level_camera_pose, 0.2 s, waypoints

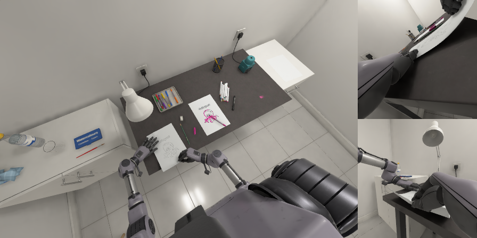R 9 821 34, -75 61 -25, -61 -49 63, 0, tips 14 40 125, 21 50 125, 5 49 126, -11 47 122, -28 48 109. L -211 912 101, 20 94 29, -53 35 -77, 29, tips 56 -104 75, 30 -143 97, 5 -153 102, -20 -144 99, -44 -122 85. Base. Camera 1615, 0 93 36, 100 0 0
R502705258425561475439451563000t500500500i500500500m500500500r500500500l500500500 L447728275520594529447535423029t500500500i500500500m500500500r500500500l500500500 B500500500

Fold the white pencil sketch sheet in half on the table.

R501699261435563459434479573000t502519493i499489496m500495497r500501500 L447729274518595527446532422014i500502503m500509510r500497493l500501501
